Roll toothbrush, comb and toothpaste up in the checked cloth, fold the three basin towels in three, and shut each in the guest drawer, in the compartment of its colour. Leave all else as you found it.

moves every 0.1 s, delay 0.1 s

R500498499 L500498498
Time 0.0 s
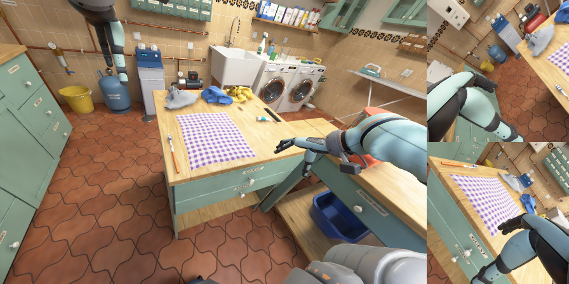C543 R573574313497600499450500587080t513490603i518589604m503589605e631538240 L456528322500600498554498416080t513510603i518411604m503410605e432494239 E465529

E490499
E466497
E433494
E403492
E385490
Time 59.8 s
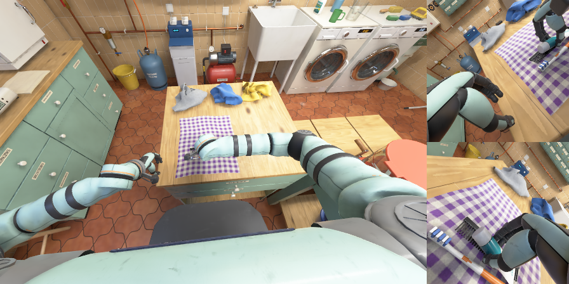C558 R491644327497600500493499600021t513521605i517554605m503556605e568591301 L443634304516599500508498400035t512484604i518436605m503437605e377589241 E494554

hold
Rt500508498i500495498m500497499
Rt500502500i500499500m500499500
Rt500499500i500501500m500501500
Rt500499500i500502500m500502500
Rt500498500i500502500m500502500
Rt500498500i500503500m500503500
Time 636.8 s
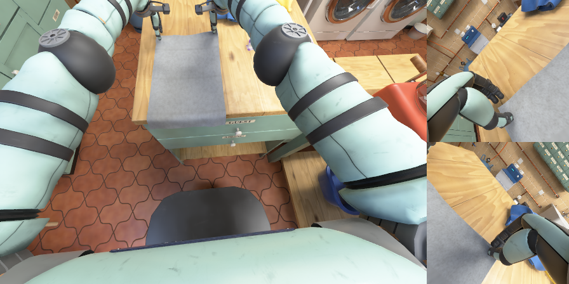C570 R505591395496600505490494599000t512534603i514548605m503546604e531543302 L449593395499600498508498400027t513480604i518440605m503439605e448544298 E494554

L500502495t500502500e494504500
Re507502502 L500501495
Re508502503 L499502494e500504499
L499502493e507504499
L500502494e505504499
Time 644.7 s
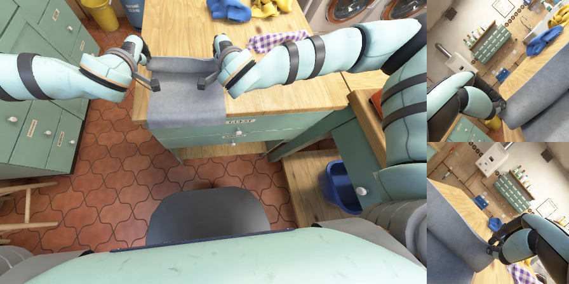C570 R508581343491585552496448585000t515535603i520548606m503547605e585537302 L452579344501585552498552415000t513458601i515456605m503456604e387532275 E494554

R500509488504499500500 L501511487504501500500
R501508489504499501500 L501510487504501500500
R502510488503500501500 L501511487503500500500
R501511488503500500500 L502511489503500500500
R500510490503499500500e498509500 L501509491503501500500
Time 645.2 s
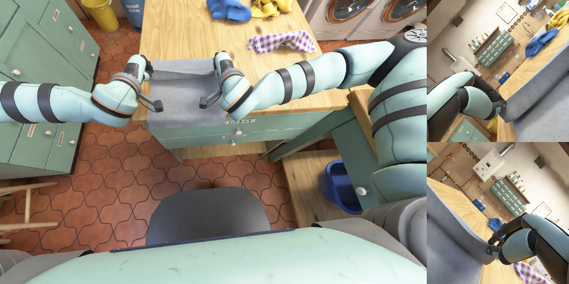C570 R508587337490581557496442581000t515535603i520548606m503547605e585544302 L452585337501582558497558418000t513458601i515456605m503456604e385540273 E494554

R501508492503499500500e498506500 L500508493503501500500
R501507493503499501500 L499508494503501500500
R501507494 L499508494
R501507494502500500500 L499507494502500500500e501505500
R500506494502500500500 L500506495503500500500
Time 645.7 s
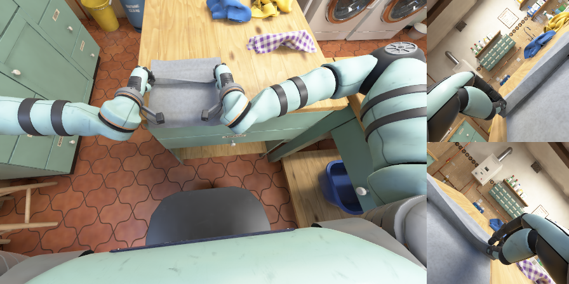C570 R508593333488578561495438578000t515535603i520548606m503547605e585550301 L452591334503579562496562421000t513458601i515456605m503456604e384545272 E494554

R500503495 L500503496
hold
hold
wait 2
R501498499501499500500
L500499501
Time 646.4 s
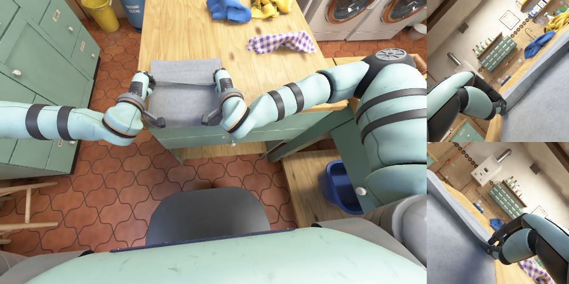C570 R508595332488577562495437577000t515535603i520548606m503547605e585552301 L451593333503577563496563423000t513458601i515456605m503456604e384547272 E494554

R500499499500500500500
hold
hold
hold
R501495500 L501494500
R501491502 L501490501
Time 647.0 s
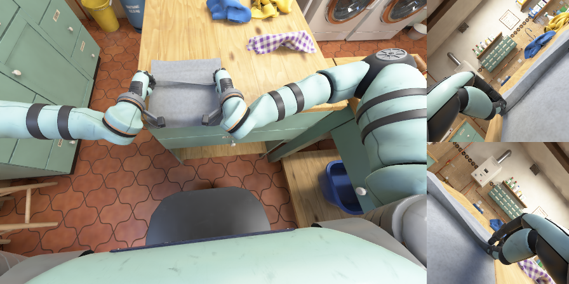C570 R508595332488577562494437577000t515535603i520548606m503547605e585552301 L451593334503577563496563423000t512458601i515456605m503456604e384547272 E494554

R500489502 L500490502
R500489502 L500490503
R501489502 L500490503
R501490502 L500491503
R500494504e499493501 L500495504
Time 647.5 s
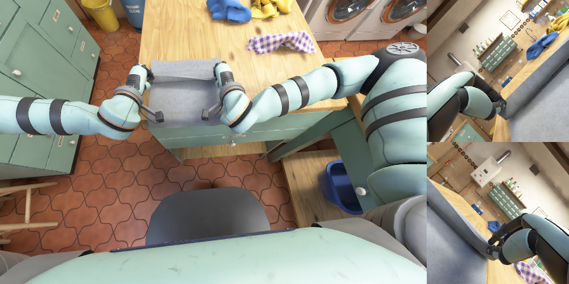C570 R508590334488577562494437577000t515535603i520548606m503547605e586549301 L451588336503577563496563423000t513458601i515456605m503456604e384544272 E494554

R499499506e497494502 L500498506
R499501507 L500500507
R499501506 L500501506
R500505501 L500504502
R500509496 L501508496e502503502
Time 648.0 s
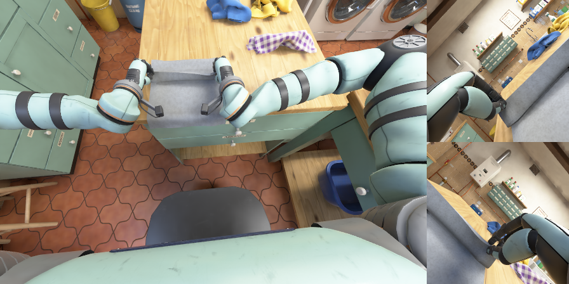C570 R508589337488577562494437577000t515535603i520548606m503547605e585547302 L451588339503577563496563423000t513458601i515456605m503456604e384543273 E494554

R501510496 L500510494
R501510497 L500509496
R501507498 L500505497
L500501499
hold
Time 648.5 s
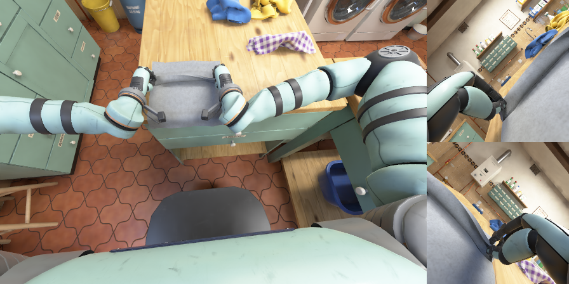C570 R508595337488577563494437577001t515535603i520548606m503547605e585551302 L451593338503577563496563423000t513458601i515455605m503456604e385546273 E494554

R500499498 L500499499
hold
hold
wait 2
R501498498 L501499498t503486493m501506498
R501498497t500514494i497487495m501495498 L501499497t502492496i501511495m501503499
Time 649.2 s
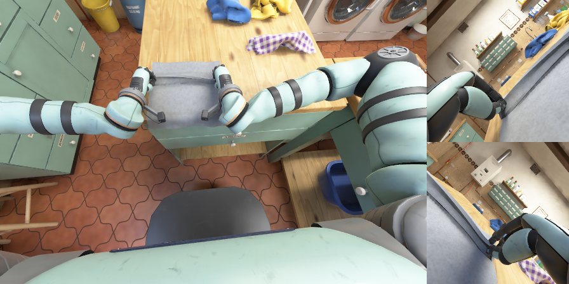C570 R507595336488577562494437577001t515535603i520548606m503547605e584551302 L451593338503577563496563423000t513458601i515455605m503456604e385546273 E494554

R500499497t499502499i498496498m501500499 L500499496t501504501i502501499m501497501
R500499496t498495501i498501499m501503500 L500499496t500510503i502497500m500496501
R500499496t498489501i499505499m500507500 L501499496t499517503i501491500m500489501
R501498496t498491502i499503500m500504501 L501498496t498515503i501495500m500494501
R501498496t498486501i499508500m500507500 L500498497t498519502i501490500m501489500
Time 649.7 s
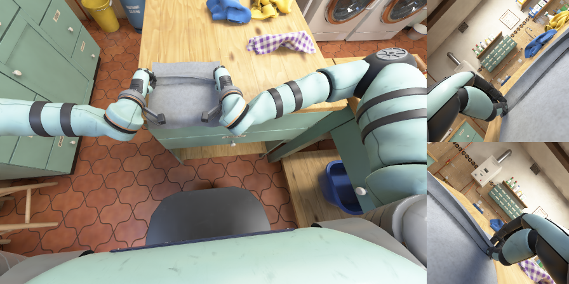C570 R508595335488577562494437577006t514532604i518550605m504550605e585552301 L451593336503577563496563423000t514464603i517452605m503452605e384547273 E494554

R501498496t499493500i500503500m500502500 L500498497i501495500m501494500
R502497495t500490500i500505500m500504500 L500497495t498520501i501490500m501490500
R502496493i500502500m500502500e500498501 L500496492i501493500
R501496492t500491500i500503500m500504500 L500496492t498519500i500491500m500492500
R501495492t499492500i500503500 L500496493t499515499i500493500m500494499
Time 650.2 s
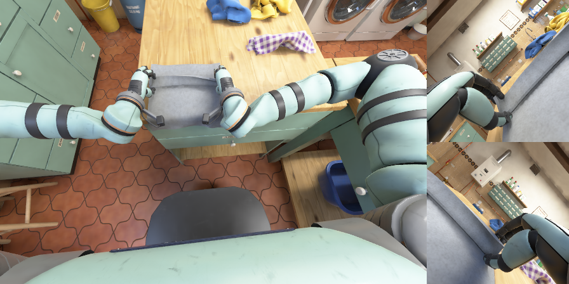C570 R508594333488577562494437577023t513521604i517557605m503557605e585552301 L451592334503577563496563423027t513480604i519440605m504439605e383547272 E494554

R502494493t499492500i500503500m500503500 L501495493
R502494492t499493500i500504500m500504500 L501495492t500497500i499501500m500501500
R502491490i500504500m500504500 L501492489t501484499i499509499m500507500
R501487488t500500501i500504500m500505500 L501488486t502473496i499515498m500510499e498493498
R501486487t501501500i500504500m500504500 L502485485
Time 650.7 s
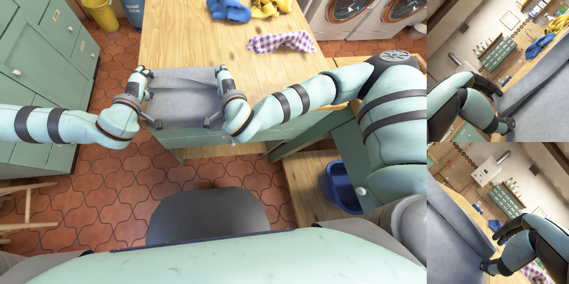C570 R509591328488577562494437577038t512511604i517562605m503562605e586553300 L451589330503577563496563423035t512484604i518437605m504436605e382546270 E494554

R502487487t501502500 L503485486t500511502i500491501m500493501
R502492491 L502491492i500485502m499489502e495511493
Li500482502m499488502e494528487
L500499499i500488500e495535485
Lm500497500e497537484
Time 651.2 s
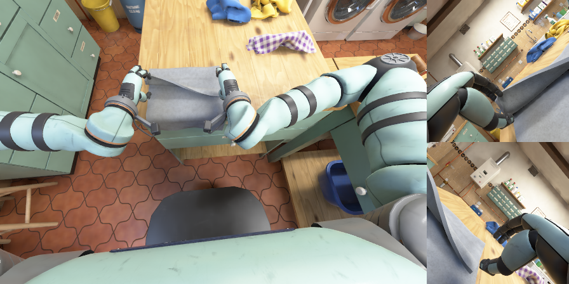C570 R509587324488577562494437577040t513512604i518566605m503566605e587554300 L451585325503578563496563422038t513484605i518433605m503432606e380550267 E494554

Li500497500m500500499e499539484
R500498499 Li499500500e502541483
Li499502500m501503499e506543482
Li500503500e510543481
Ri500501500m500501500 L501498499t500503500i500501500m501501500e515544480
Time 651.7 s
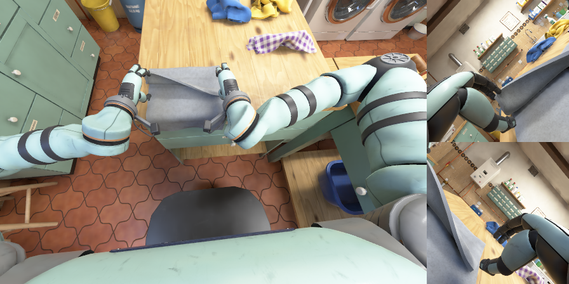C570 R509587324488577562494437577040t513513604i518566605m503566605e587554300 L451584324503578563496563422045t513487605i517428605m503430605e380571257 E494554

R501495495t500497500i500503500m500503500 L501495495i500501500e513534484
R503490489e500499500 L505490489501501500500e529550479
R503491490t500498500e500499500 L503490490e539557475
L499495495501499500500i500501500e524531485
Le508507497
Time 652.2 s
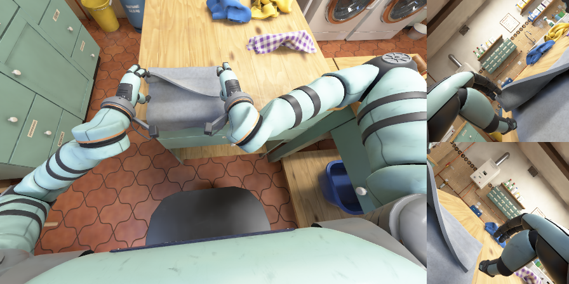C570 R510584321488577562494437577045t513510604i518568605m503568605e587554300 L452582322504578563495563422046t513490605i518430605m504431605e392597245 E494554

R500499499 Li500502500
hold
hold
Li499502500
hold
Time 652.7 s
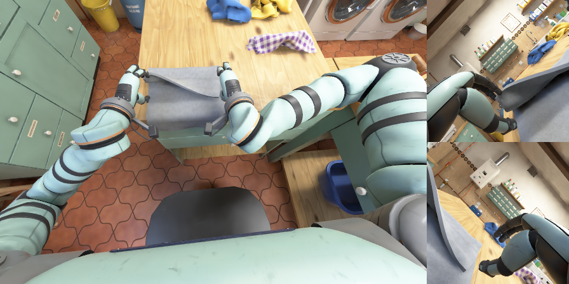C570 R510584321488577562494437577045t513510604i518568605m503568605e587554300 L452582321503577563496563423046t513490605i518431605m504431605e394599244 E494554

hold
R497502497501499500500t500502500i500499500m500499500
R494505495502498500500t500507500i500496500m500498500 Lm500499501
R493506495502498501500t500501500i500499500m500499500
R493506496501498501500t500508500i500495500m500497500
R494506495501498500500t500501500i500498500
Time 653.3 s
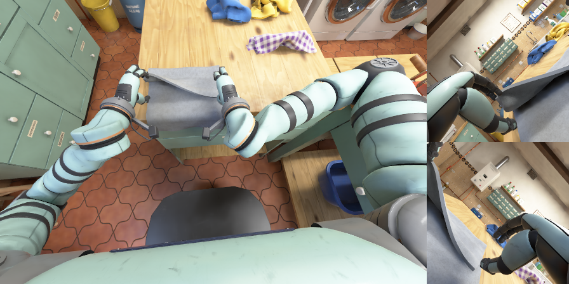C570 R507587319486576564493435576040t513514604i518566605m503567605e585556301 L452582321503577563496563423045t513490605i517432605m504431606e394599244 E494554

R494506494502498500500t500504500i500495500m500495500
R494506494502497501500i500496500m500495500
R494506495t500505500m500499500 Li501500500
R496505497501499500500t500501500i500499500m500498500e498508498 Lm500500499
R498505499t500506499i500496499m500498499e501509497
